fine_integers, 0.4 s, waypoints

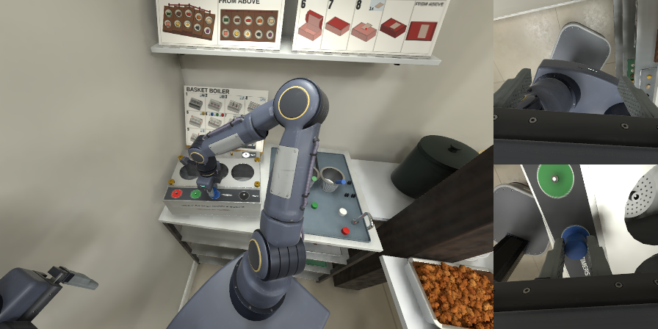R 394 -255 173, 0 0 -100, 49 -87 0, 27. L 251 157 381, 0 0 -100, 34 -94 0, 110. Base. Head -47 48. Camera 26 -58 767, 46 -49 -74, -73 -68 0
39375,-25510,17308,30364,8026,8,2691,25122,15665,38118,30935,5390,35,11000,0,0,0,-8195,8394

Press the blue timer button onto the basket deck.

39228,-25546,17161,30359,8029,59,131,25100,15681,38114,30931,5391,36,11000,4,-1,3,-8192,8394
